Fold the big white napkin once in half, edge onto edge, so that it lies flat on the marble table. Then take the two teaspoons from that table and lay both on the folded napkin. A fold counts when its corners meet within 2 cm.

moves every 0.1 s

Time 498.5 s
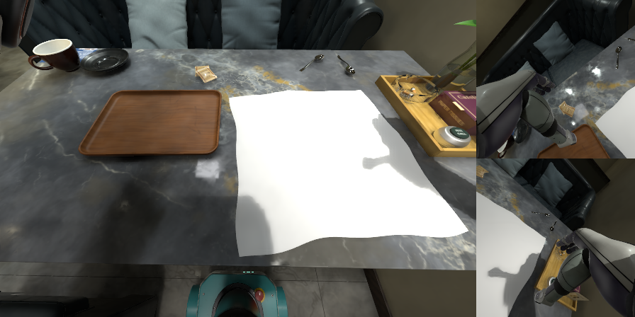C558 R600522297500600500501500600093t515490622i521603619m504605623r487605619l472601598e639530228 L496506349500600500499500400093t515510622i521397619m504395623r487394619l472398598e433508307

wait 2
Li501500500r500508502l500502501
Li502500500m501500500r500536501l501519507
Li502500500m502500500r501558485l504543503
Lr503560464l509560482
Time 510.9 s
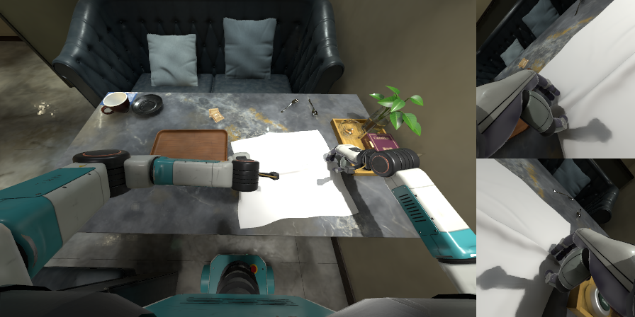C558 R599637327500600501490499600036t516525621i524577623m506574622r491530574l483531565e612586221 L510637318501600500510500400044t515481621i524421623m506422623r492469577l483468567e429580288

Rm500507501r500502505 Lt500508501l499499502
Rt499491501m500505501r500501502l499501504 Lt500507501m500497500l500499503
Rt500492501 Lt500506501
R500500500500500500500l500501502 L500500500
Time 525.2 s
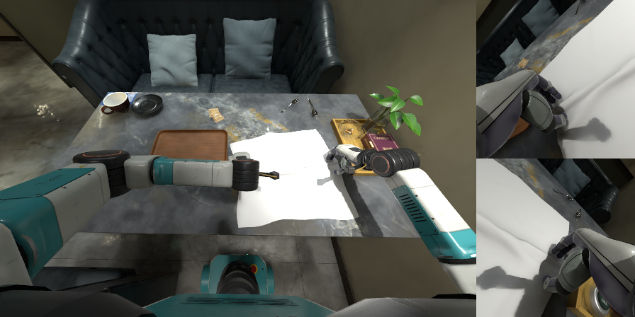C558 R599637326500600501491499600047t515517621i524579622m506579623r491532579l482532570e612586221 L510637318501600500510500400029t515475622i523431623m506431623r491469578l482468571e429581288

hold
hold
hold
hold
Lt499504501
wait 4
Lt499504501
Rm500500501
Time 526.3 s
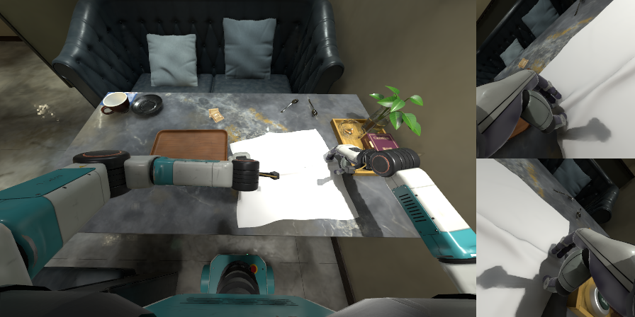C558 R599637326500600500490500600048t515517621i524579622m506579622r491532579l482532570e612586221 L510637318501600500510500400029t515475622i523431623m506431623r491469578l482468571e429581288

Rt500499501 Lt499503501
Lt499503501
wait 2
Rt501499501
hold
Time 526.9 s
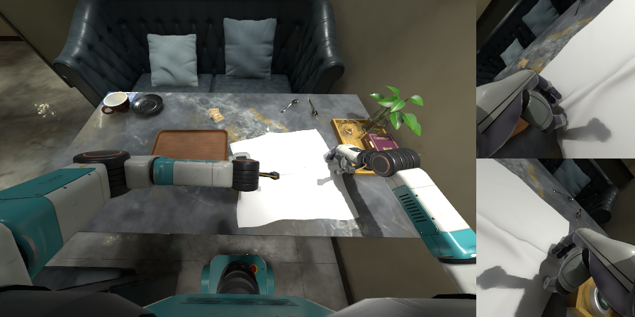C558 R599637326500600501491499600047t515517622i524579622m506579623r491532579l482532570e612586221 L510637318501600500510500400028t515474622i523431623m506431623r491469578l482468571e429581288

Lm501500500
hold
L499505499t498503501
hold
Lt499502501i500501500m500501500
Lt500501500
Lt500495499i500503500m499503499r500501498l501500499
Rt500498500 Lt501489497i500505499m499506498r500501496l501501496
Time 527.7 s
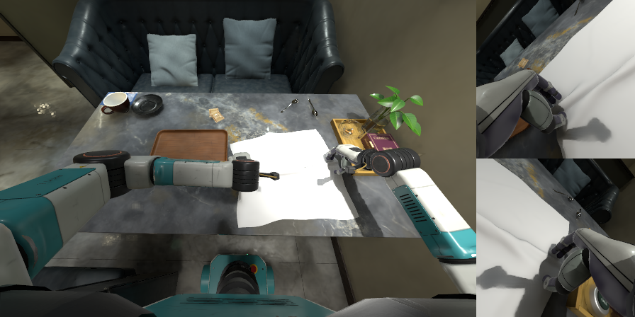C558 R599637326500600501491499600047t515517622i524579622m506579623r491532579l482532570e612586221 L510637317501600500510500400023t515472621i523433623m506433622r491469578l482468570e429581288

Rm500500499 Lt501487497i499506499m500506498l502501496
Li499505499m500505499r500501496l502501496
Lt501494498i499504499m500503499r500501496l502500496
Lt500498500m500502500r500501496l501501496
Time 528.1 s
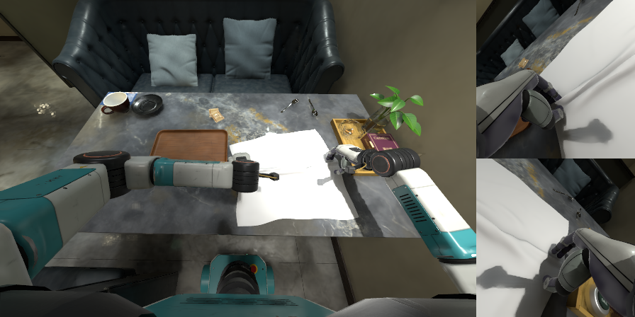C558 R599637326500600500491500600047t515517621i524579622m506579622r491532579l482532570e612586221 L510637318501600501510501400006t516460618i523439622m506439621r491470573l483469564e429581288

Lt499502501i500501500r500501496l501501496
Rt500498501 Lt499505502i501499501m500499501r500501496l501500496
Rm500500501 Lt499505502r500501496l501499498
L500503499i501498501m500498502r500500497l500499501
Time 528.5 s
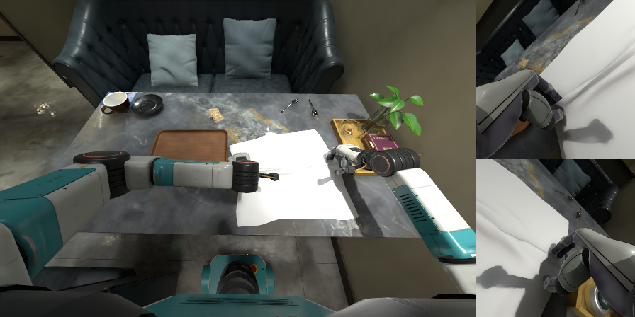C558 R599637326500600500491500600047t515517622i524579622m506579623r491532579l482532570e612586221 L510637318501600501510501400008t516463619i523440622m506439621r491471569l484469559e429581288

Lt500504502r500499499l500500503
Lr500499501l500500505
Lm500499501r500499502l500499505
Lr500499503l500499505
Li500501500l500499504
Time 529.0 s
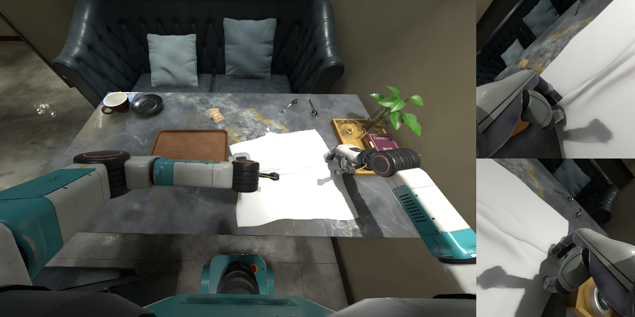C558 R599637326500600501491499600048t515516622i524579622m506578623r491532579l482532570e612586221 L510637318501600501510501400009t516463620i524438623m506440622r492470573l483469564e429581288

Lr500500502l500500503
R500505498m500501500 Ll500500503
Lr500500501
Lt500503502l500499502
hold
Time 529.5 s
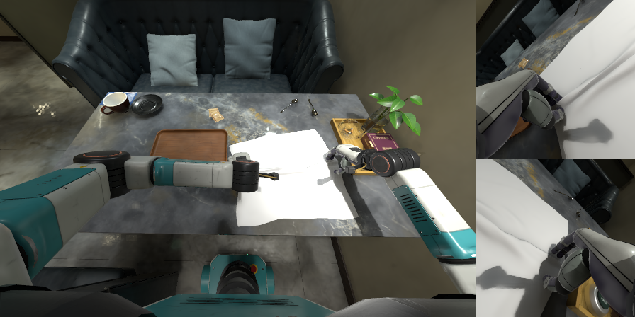C558 R599637326500600501491499600047t515518622i524579622m506579623r491532579l482532570e612586221 L510637318500600501510501400008t515463620i524439623m506440622r492469576l482468568e429581288

Rt499496501
hold
Lm500500501
hold
hold
Li500501500
hold
Rt500496501 Lt500502501
hold
hold
Rt499496500
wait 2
R500505499
Rm499500500
hold
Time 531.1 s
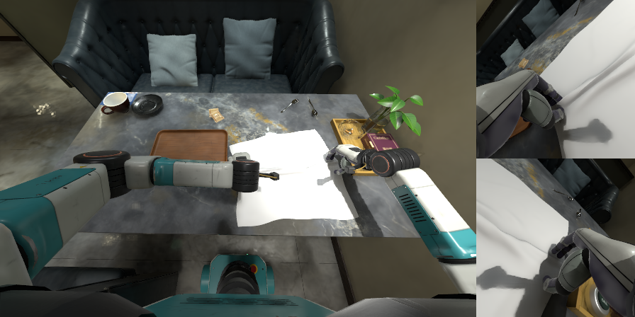C558 R599637327500600501490499600048t515516621i524579622m506579623r491532579l482532570e612586221 L510637318501600501510501400008t515463621i524440622m506440622r492469576l482468568e429581288

hold
Rt500498500
hold
Rt500499500m501501500
Rt501500500
hold
Rt501501500
hold
Rt500501500
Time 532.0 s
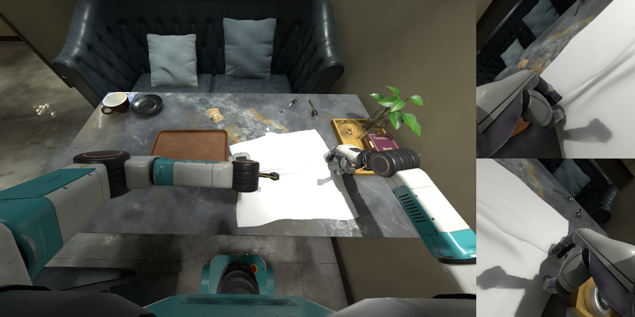C558 R599637326500600501491499600047t516517621i524579622m506579622r491532579l482532570e612586221 L510637318501600501510501400008t515463621i524440622m506441622r492469576l482468568e429581288

Rt500501500m500501501
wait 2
Lr499500500l500500501
Rm500501501 Lt499503501r500500501
Lt499505501i500498500m500497500l500500502
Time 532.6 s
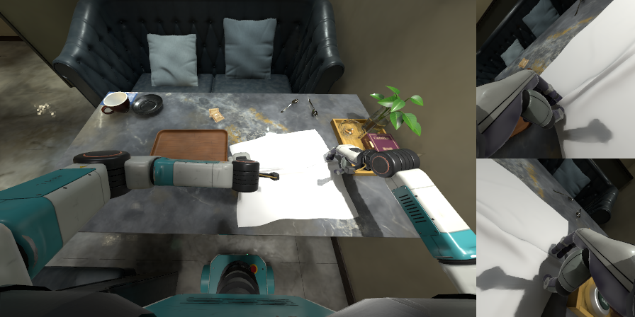C558 R599637326500600501491499600046t516518620i524579622m506579623r491532579l482532570e612586221 L510637318501600501510501400008t516463621i524440622m506441622r491469577l482468569e429581288

Lt499506501i500497500m500495500r500500501l500499502
Li500497501m500495501
Lt499507502m500496501
Rt500500501 Lt499508502m501496501l501500501
Lt499509503m501496502
Lt499509503m501496502
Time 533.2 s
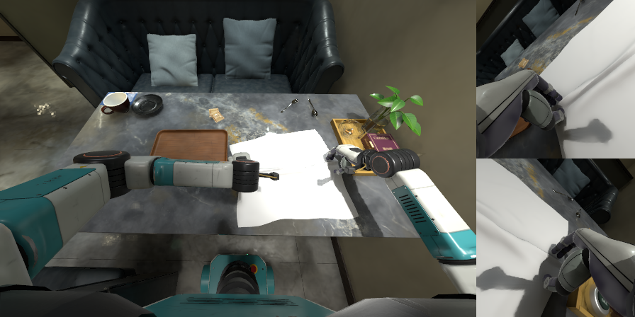C558 R599637326500600501490499600046t516518621i524579622m506579623r491532579l482532570e612586221 L510637318501600501510501400014t515466621i524437623m507437622r491469578l482468570e429581288

Lt499509503m500496502
Lt500509503
Rt499499501
Rm500502501 Lt500509502
Rt499498501 Lt500509502
Lt500509502
hold
Rt499497500
Rm501502500 Lt500509502
Lm500498501
Rt499497500
Rt499497501
Lm500499500
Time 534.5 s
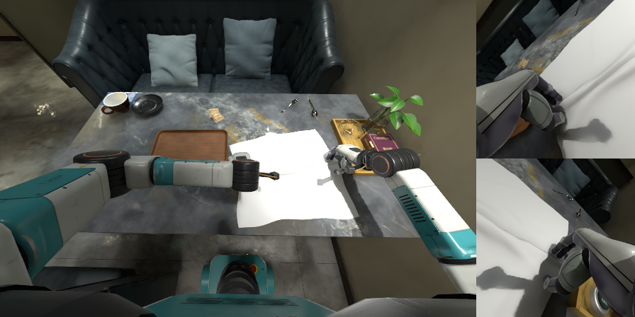C558 R599637327500600501491499600046t515518621i524579622m507579623r491532579l482532570e612586221 L510637318501600501510501400019t515470622i524436623m506435623r491469578l482468570e429581288

Rt499497501 Lt500507502
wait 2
Rt499496501
Rm499502501 Lt501507503
Lt501506503
Lm500501500
Rm500501500
hold
Rt499496501 Lt501507501
hold
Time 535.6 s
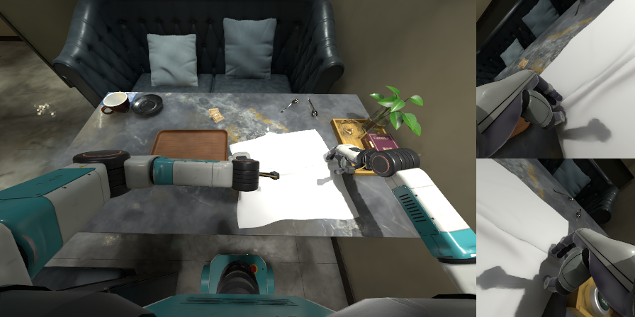C558 R599637327500600501491499600047t515517622i524579622m506580623r491532579l482532570e612586221 L510637318501600500510500400018t515469622i524436623m506436623r491469578l482468570e429581288

hold
hold
Rt500495501
Lt501506502
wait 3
Lt501506501
Rm500500499
Rt500495500 Lt501505501
hold
Rm500500501
hold
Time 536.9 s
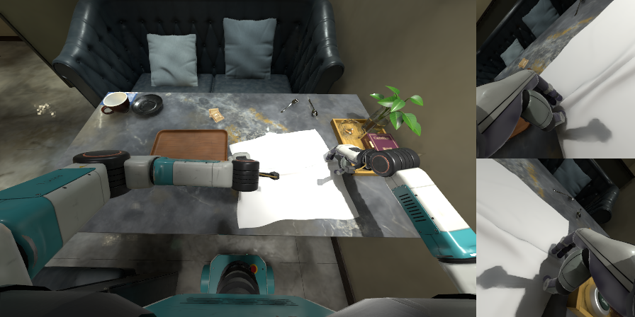C558 R599637327500600501490499600048t515516621i524579622m506579623r491532579l482532570e612586221 L510637318501600500510500400018t515470622i524436623m506436623r491469578l482468570e429581288

Rt500496501
Rt500498500
Lt501504502
Rt501499500
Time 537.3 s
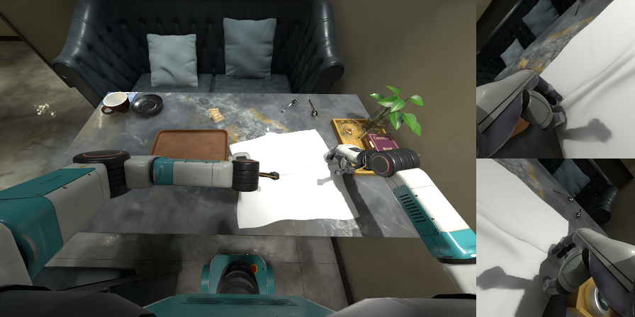C558 R599637327500600501490499600049t515516621i524579622m506579623r491532579l482532570e612586221 L510637318501600500510500400018t515469622i524436623m506436623r491469578l482468570e429581288

R500505498t501501500 Lt500503502i500502500m500501500
Lt500500501
Rt501502499 Lt500495498i500504499m500503499r500500499l501500500
R500505498 L499506499t501489497i499506499m500506498r500501496l501500497
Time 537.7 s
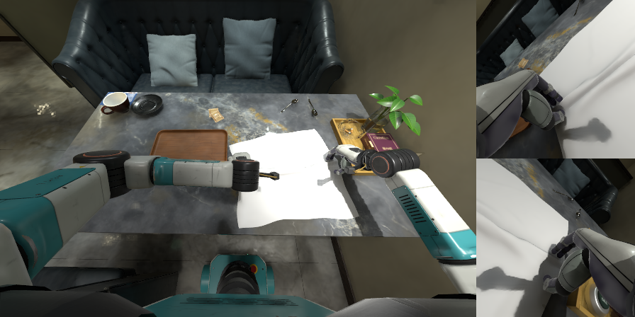C558 R599637327500600502490498600048t516517620i524579622m506580623r491532579l482532570e612586221 L510637318501600500510500400012t515466621i524440622m506438622r491469578l482468570e429581288

R500505499m500499500 Lt502487495i499507498m500507497l502501496
R500505500t499499501m500498500 Lt502491497r500501496
Rt499498502 Lr500501496l502501496
Lr500501496l501501496
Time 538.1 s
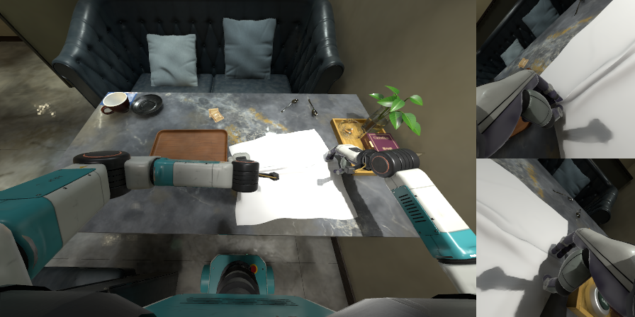C558 R599637327500600501490499600047t516518621i524579622m506579623r491532579l482532570e612587221 L509637318501600501510501400000t516459619i523444621m506443620r492470573l483469565e429581288

Rt499498502 Lr500501496l501501496
Lr500501496l501500496
L500503499m499501500r500501496
Rt499497501 Lr500501496l501500498
Lr500501496l500500498
Rt498496501 Lm500501500r500500496
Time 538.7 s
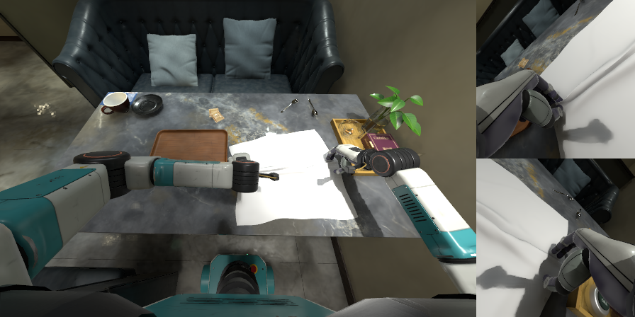C558 R599637327500600501491499600046t516518622i524579622m506579623r491532579l482532570e612586221 L510637318501600501510501400000t516459619i523444621m506443620r492472567l483470558e429581288

Ll500499499
R500506498t498495502 Ll500499499
Lt500497499r500499497
hold
Rt498494501
Rm500501500
Rt498493500
Li500502500
Rt498492500
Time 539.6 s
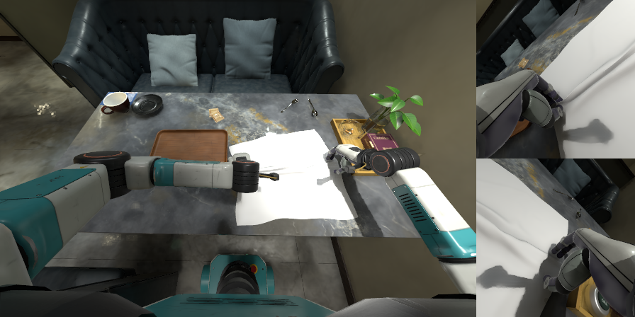C558 R599637327500600500491500600047t515517622i524579622m506579623r491532579l482532570e612586221 L510637318501600501510501400000t516459619i523444621m506443620r492471564l483469556e429581288

Lt500498500
Lt500499501m500501501
Rt499494501 Lt500501501i500501500m500500501l501500502
Rt500495501 Lt500502501r500499500l501500503
Rt500496500 Lm500499501r500499502l501500505
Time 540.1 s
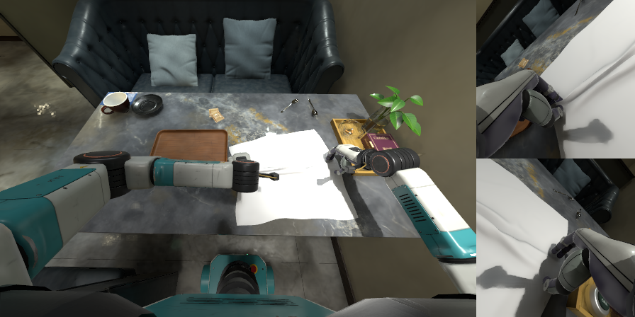C558 R599637327500600500491500600049t514515622i524579622m506579623r491532579l482532570e612586221 L510637318501600501510501400000t516459619i523444622m506443621r492471565l483469558e429581288

Rt500497500 Lt500503501i501500500r499499504l500500506
Lt499504502r499500504l500500506
Rt501499500 Li500499500r499500504l500499505
Rt501500500m499500501 Lr500500503l500499505
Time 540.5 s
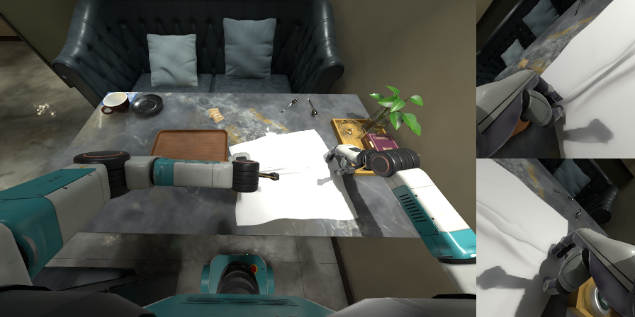C558 R599637326500600501490499600049t515515621i524579622m507579623r491532579l482532570e612586221 L510637318501600501510501400001t516459620i524443622m506444621r492470572l483469564e429581288

Rt501501500 Lr500499502
Rt501502500 Lm500498501r500499502l500500503
Ll500500503
Rm500499500 Lr500500501
hold
Rt501501500
R500505499
hold
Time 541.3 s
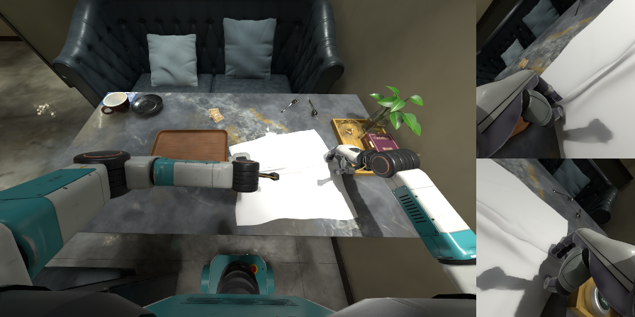C558 R599637326500600501490499600046t516518620i524579622m506579623r491532579l482532570e612586221 L510637318501600501510501400001t516459620i524443622m506443621r492469576l482469568e429581288

Lt500505502l501499501
hold
Lr500500501
hold
Rt500499501
Rm500499501 Ll500500501
Lr500500499
hold
Rt500498501
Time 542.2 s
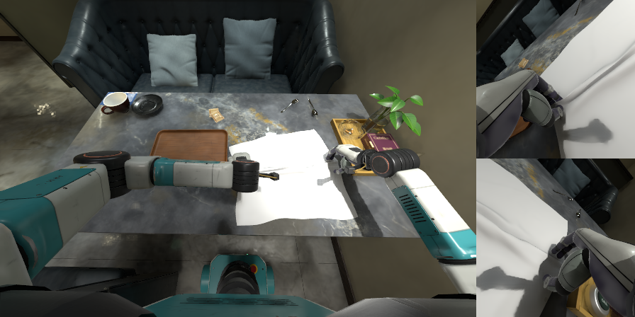C558 R599637327500600501490499600046t516518621i524579622m506579623r491532579l482532570e612586221 L510637318501600501510501400001t516459620i524443622m506443621r492469577l482468569e429581288

hold
Lt499504502i500501500
Rt499498500 Lt500499500i500503499m500501500r500500498l501500500
Rm500501500 Lt500495498i499505498m500503499r500501496l501500497
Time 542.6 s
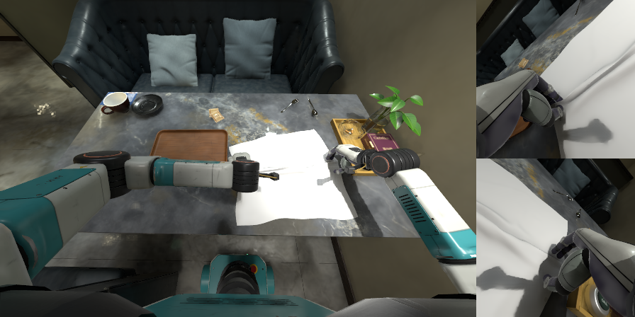C558 R599637327500600501490499600046t516518621i524579622m506579623r491532579l482532570e612586221 L510637318501600501510501400000t516459620i524444621m506444621r492469576l482468568e429581288

Rt499497501 Lt501492497i499506498m500504499r500501496l502501496
Lm500504499r500501496l502501496
Lr500501496l501500496
Lr500501496l501501496
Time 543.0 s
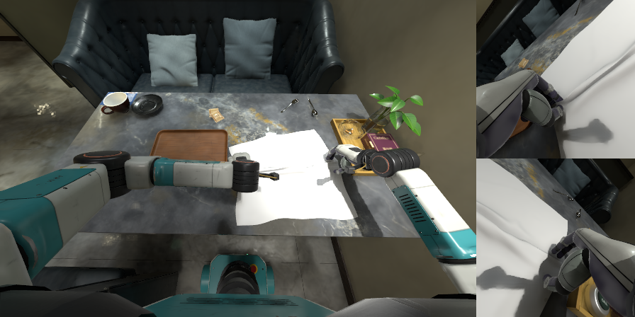C558 R599637327500600501491499600046t515518621i524579622m506579623r491532579l482532570e612586221 L510637318500600501510501400000t516459620i524444621m506444621r492470571l483469563e429581288

Lr500501496l501500496
Rt499496500 Lr500501496l501500497
Lr500501496l500500498
Rt499495501 Lr500500496l500500498
Lr500500496
Ll500499499
Lr499500497
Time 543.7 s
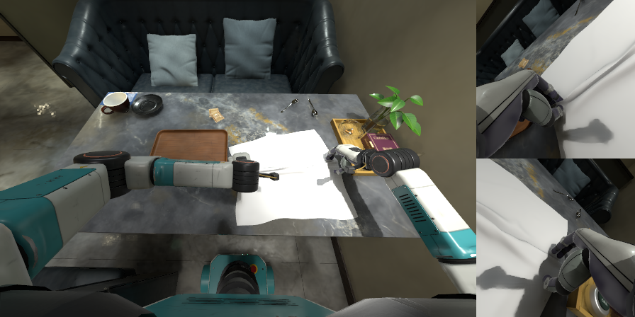C558 R599637327500600501491499600047t515517621i524579622m506579623r491532579l482532570e612586221 L510637318500600501510501400000t516459620i524444621m506444621r492472564l483469556e429581288

hold
hold
hold
hold
Rm500501500
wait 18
Rm501502501
hold
Rt500495500
hold
Rm500501500
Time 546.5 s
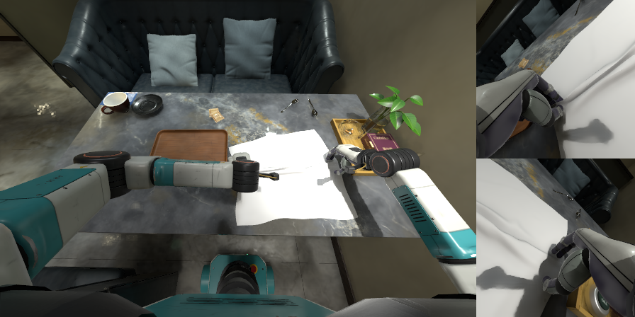C558 R599637327500600501491499600049t515515621i524579622m507579623r491532579l482532570e612586221 L510637318500600501510501400000t516459620i524444621m506444621r492472564l483469556e429581288

Rt500498500
Rt500499500
Rt500501500
Rt500502500m499501501
hold
hold
Rt501501500
hold
Rt501501500
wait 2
R500501499 L500500499
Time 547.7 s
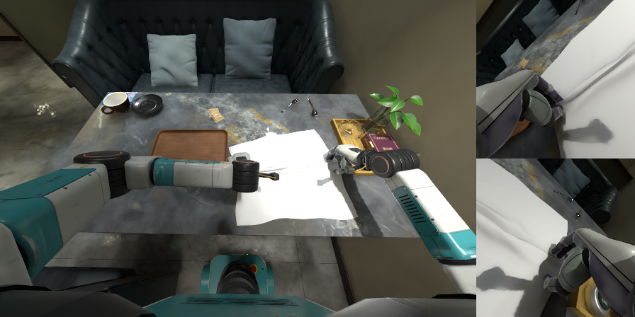C558 R599637326500600502490498600046t516518621i524579622m506579623r491532579l482532570e612586221 L510637318500600501510501400000t516459620i524444621m506444621r492472564l483469556e429581288

R499497499 L501496499
R499492499t499499501 L501491500
R499488499t499498501m500499499 L501488500
R500487500t499498501 L500487499
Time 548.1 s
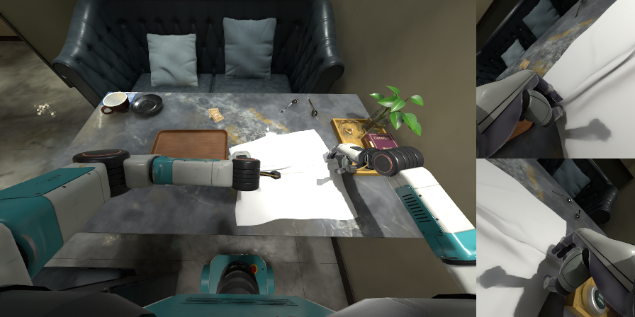C558 R598634326500600501490499600047t515517621i524579622m506580623r491532579l482532570e613586220 L510634317500600500510500400000t516459620i524445621m506444622r492472564l483469556e429580288

R500486500 L500486500e500494506
R500490500 L500490500
R500496500 L500496500
hold
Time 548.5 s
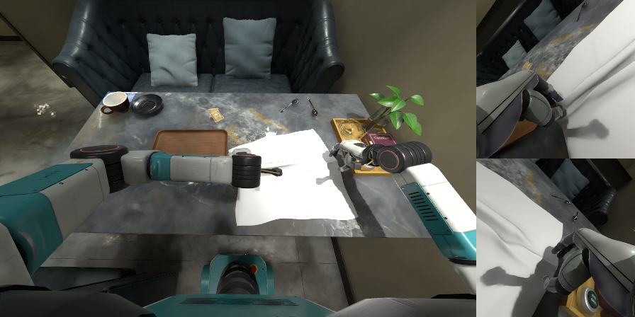C558 R598630326500600501490499600048t515516622i524579622m506579623r491532579l482532570e614584221 L510630317500600500510500400000t516459620i524445621m506444622r492472564l483469556e429578290

hold
hold
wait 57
Rt500498500i500502500m500502500 L499502503
Rt500495500i500505500m500505500 L499504508
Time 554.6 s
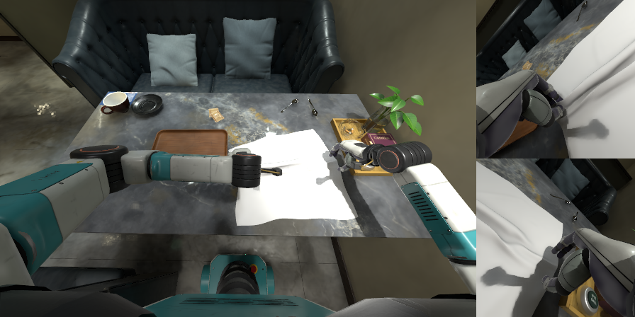C558 R598630326500600501490499600049t515516622i524580622m506580623r491532579l482532570e614584221 L510630318500600500510500400000t516459620i524445621m506444622r492472564l483469556e429578290

L498507513
L498509516
L498510514
L499510511
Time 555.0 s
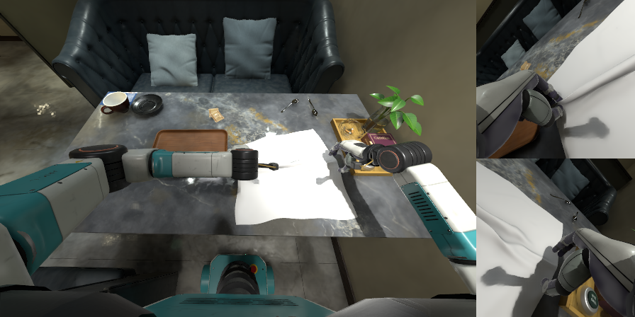C558 R598630326500600501490499600058t515511622i524584622m506584623r491532579l482532570e614584221 L509634324500600500510500400000t516459620i524445621m506444622r492472564l483469556e429578290

L499508506
L499505503
L499503503t500497499i499502500m500502499r500499502l500500502
L499501504t500503501i500497501m500498500r500498506l500500508
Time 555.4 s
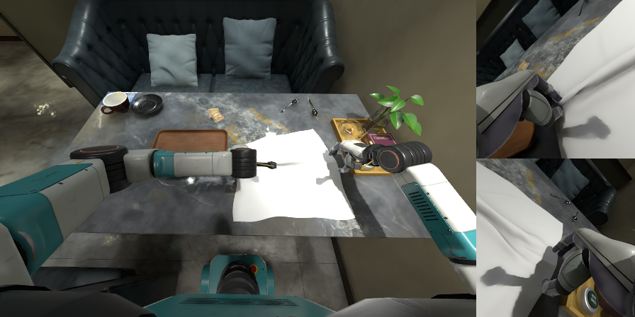C558 R598630326500600501490499600058t515511622i524584622m506584623r491532579l482532570e614584221 L509637326500600500510500400000t516458620i524444621m506444622r492471564l482469557e429579290

L500500505t499511502i500491501m500491501r500499507l500499513
L499500506t499507502i500496501m500496501r500500507
L499501505t499509502i500495501m500495501r500500506
L499501504t500512501i500495500m500495500r500499503l500499503
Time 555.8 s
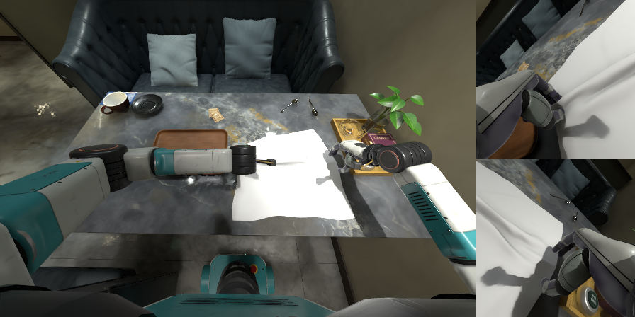C558 R598630326500600501490499600058t515511622i524584622m506584623r491532579l482532570e614584221 L508636329500600500510500400012t515466621i524438623m506438623r492470575l482468568e429578290

L499501503t500514501i500492500m500492500r499499502l500499502
Lt500507501i501500500m501500500r499499502e501497502
L500497499t500507501i500499499m500499500
L500493499t500508501i500497500m500497500l501500501
